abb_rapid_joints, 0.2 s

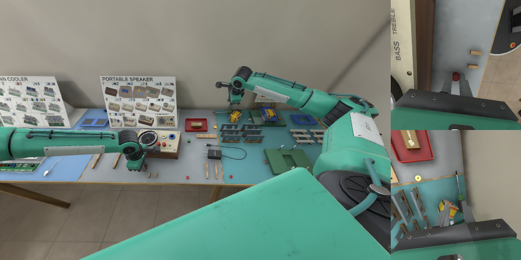R joints 70 64 -70 101 63 -80 146, 642 -431 142, 35 -13 -93, 88 -30 37, 30. L joints 95 29 -122 114 82 -61 -29, 477 107 15, 0 0 -100, -91 42 0, 17. Torso joints 625. Base. Head -20 49. Camera 129 -28 611, 62 -23 -75, -34 -94 0
T_ROB_R: MoveAbsJ [69.7,64.0,-70.5,101.2,63.2,-80.3,145.6], vmax, fine, tool0;
T_ROB_R: g_MoveTo 30.0;
T_ROB_L: MoveAbsJ [95.1,29.0,-121.8,113.5,82.0,-61.4,-29.4], vmax, fine, tool0;
T_ROB_L: g_MoveTo 16.9;
Set_torso [625.0];
Set_base [0.0,0.0,0.0];
Set_head [-20.1,48.7];

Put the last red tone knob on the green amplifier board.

T_ROB_R: MoveAbsJ [69.5,64.0,-70.6,101.2,63.1,-80.1,145.7], vmax, fine, tool0;
T_ROB_L: MoveAbsJ [96.3,28.9,-122.2,113.9,82.9,-61.2,-29.4], vmax, fine, tool0;
T_ROB_L: g_MoveTo 7.9;
Set_torso [627.1];
Set_base [0.1,0.0,0.0];
Set_head [-20.2,48.7];
